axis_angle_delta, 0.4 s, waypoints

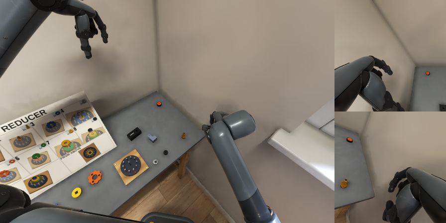R 500 -143 126, 0 0 -100, 100 0 0, 9, tips 18 29 107, 26 64 109, 6 44 75, -13 41 67. L 537 292 454, 0 0 -100, -100 0 0, 54, tips 17 4 124, 27 -89 124, 6 -44 75, -13 -40 67. Base. Camera 126 11 671, 63 9 -77, 14 -99 0

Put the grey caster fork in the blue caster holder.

right position: 0.0 0.0 0.0; gripper: 0.9; thumb: 0.0 0.0 0.0; index: 0.1 0.0 0.0; middle: 0.0 0.0 0.0; ring: 0.0 0.0 0.0
left position: 4.6 -3.8 -9.7; rotation: -0.07 0.21 0.97 0.8; gripper: 3.2; thumb: 0.0 -1.8 -1.5; index: -0.1 1.0 -1.3; middle: 0.0 0.0 0.0; ring: 0.0 0.0 0.0
base: 0.0 0.0 0.0
